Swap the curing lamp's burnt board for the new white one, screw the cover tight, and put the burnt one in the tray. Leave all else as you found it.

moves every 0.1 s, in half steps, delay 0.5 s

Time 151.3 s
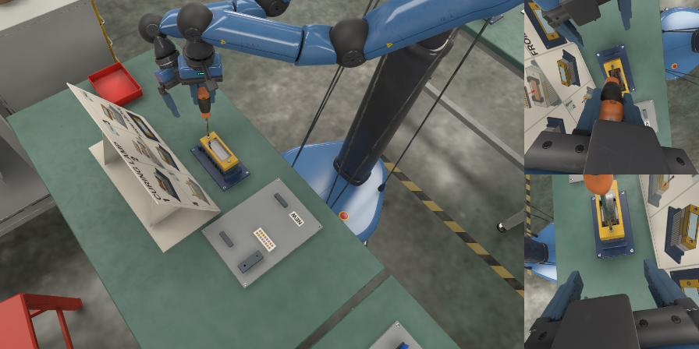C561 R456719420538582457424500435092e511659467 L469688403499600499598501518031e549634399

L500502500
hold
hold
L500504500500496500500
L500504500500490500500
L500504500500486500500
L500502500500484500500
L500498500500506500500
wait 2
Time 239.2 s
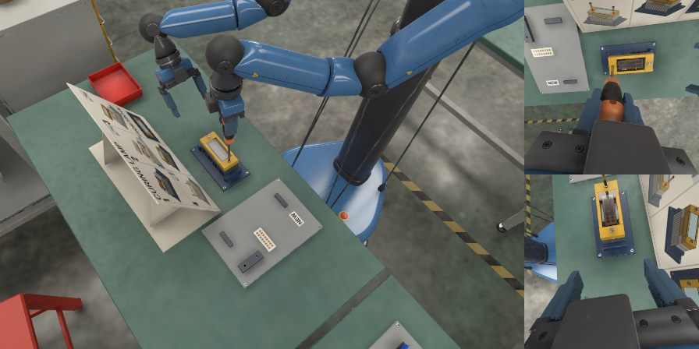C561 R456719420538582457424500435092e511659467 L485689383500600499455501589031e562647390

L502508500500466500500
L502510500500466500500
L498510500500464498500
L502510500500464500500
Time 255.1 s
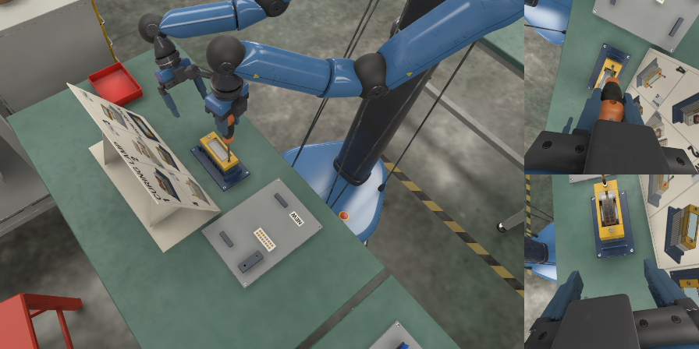C561 R456719420538582457424500435092e511659467 L486688383500600501438501422031e563648390

hold
hold
hold
hold
hold
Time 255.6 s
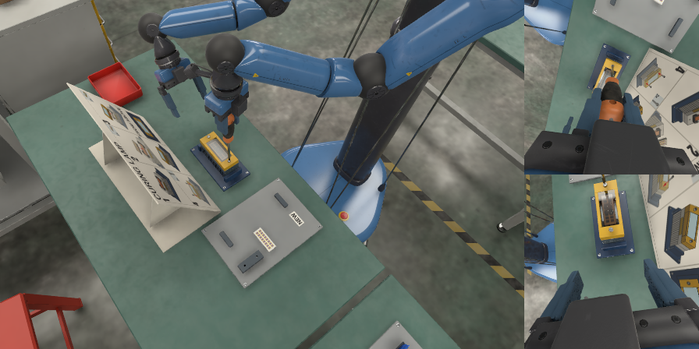C561 R456719420538582457424501435092e511659467 L485688383500600501438501422031e563648390

L502498500500520500500
L502498500500554500500
L500500500500576500500
L498500500500582498500
L500498500500582500500
L500498500500582500500
L502500500500584500500
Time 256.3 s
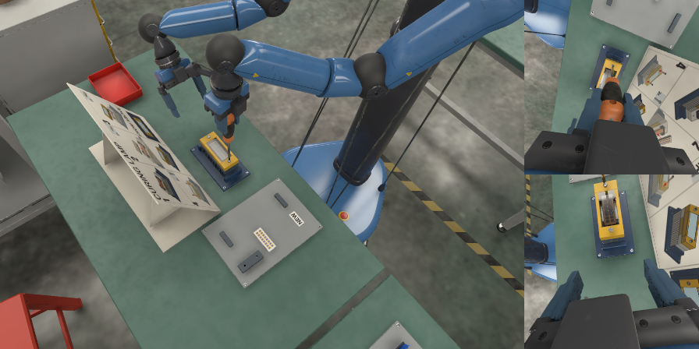C561 R456719420538582457424501435092e511659467 L485688383500600501424501435031e563648390

L500498500500584500500
L502500500500582500500
L500498500500584500500
L500498500500584500500
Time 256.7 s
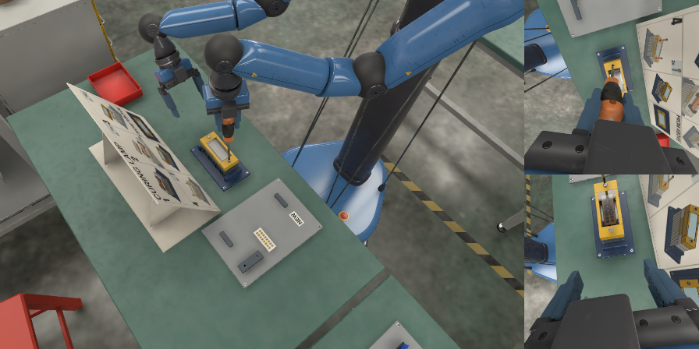C561 R456719420538582457424501435092e511659467 L485688383501600501400501492031e562647390

L500498500500582500500
L500500500500584500500
L500500500500584500500
L502498504498584500500
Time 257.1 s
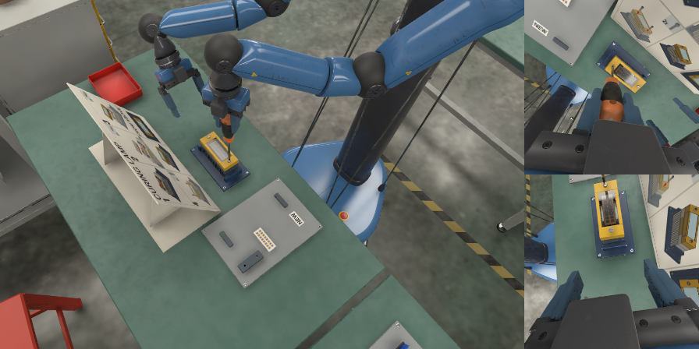C561 R456719420538582457424501435092e511659467 L485688383501600500416501554031e562647390

L502498504498584500500
L500498500500582500500
L500498498500582500500
L500498498500584500500
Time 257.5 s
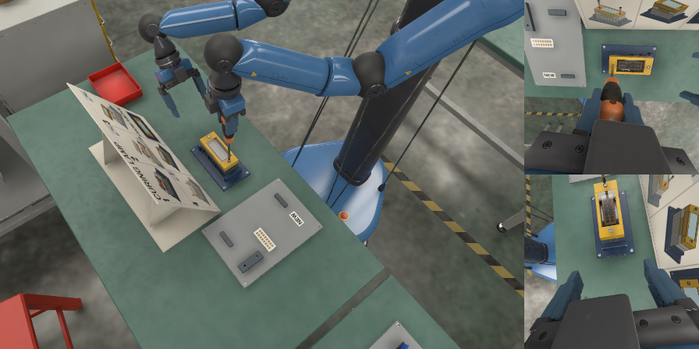C561 R456719420538582457424501435092e511659467 L485688383501600500465501594031e562647390

L502500500500584500500
L500500500500564500500
L500498500500530500500
hold
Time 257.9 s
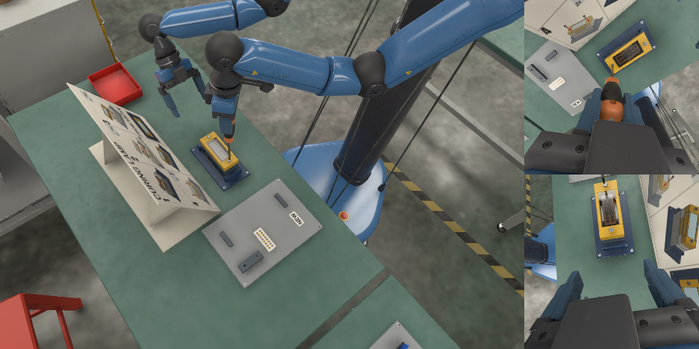C561 R456719420538582457424500435092e511659467 L485688383500600499528501596031e563648390

hold
hold
hold
hold
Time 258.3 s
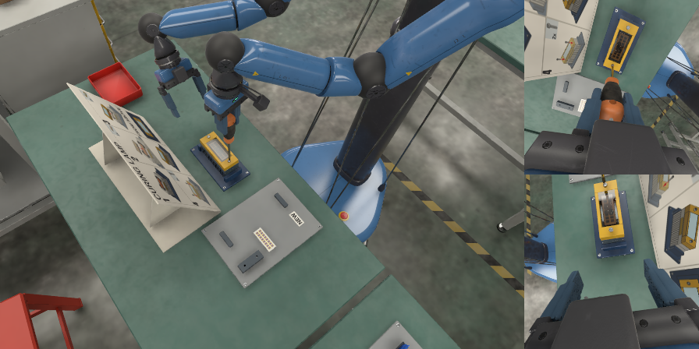C561 R456719420538582457424501435092e511659467 L485688383500600499567501574031e563648390

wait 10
L500500500
hold
hold
L498498500
hold
L500498500
hold
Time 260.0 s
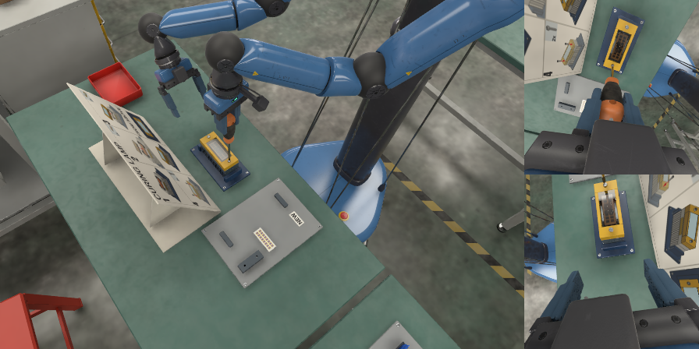C561 R456719420538582457424501435092e511659467 L485688383500600499567501574031e563648390

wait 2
L502500500
L502502500
L502504500
L500506500
L500504500
L502504500
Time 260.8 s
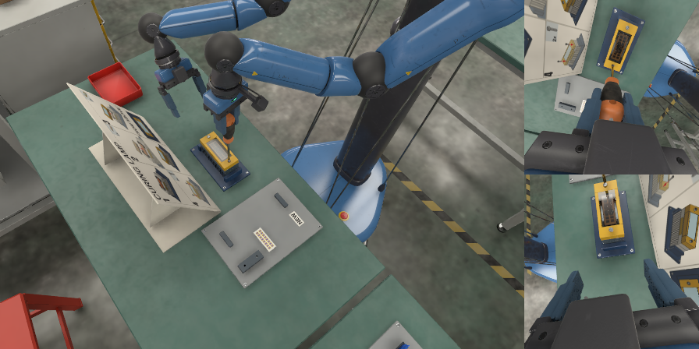C561 R456719420538582457424501435092e511659467 L485688383500600499567501574031e563648390

hold
hold
L500504500
hold
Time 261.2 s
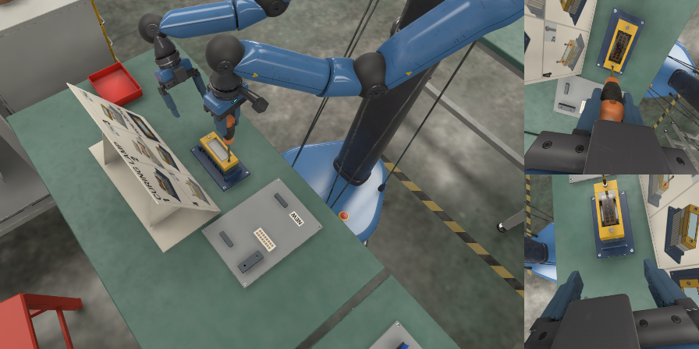C561 R456719420538582457424500435092e511659467 L485689383499600499567501574031e563648390

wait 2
L502506500
hold
L502508500
hold
